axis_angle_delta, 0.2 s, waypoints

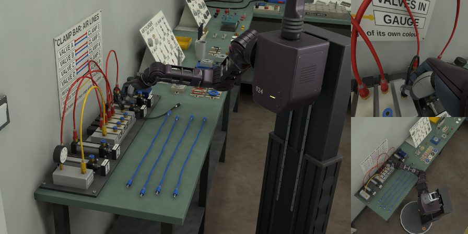R 317 -605 102, 52 1 -86, 6 -100 2, 0, tips 16 31 104, 14 46 105, 6 38 53, -8 35 48, -18 35 43. Base. Camera 1131 990 924, -50 -74 -45, -84 55 3

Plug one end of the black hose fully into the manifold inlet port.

position: -0.1 0.1 -1.2; rotation: 0.77 0.62 -0.16 1.6; gripper: 0.0; thumb: -0.1 1.9 -0.8; index: 0.4 -1.9 -0.9; middle: 0.0 0.0 0.0; ring: 0.0 0.1 -0.1; little: 0.0 0.0 0.0
base: 0.0 0.0 0.0
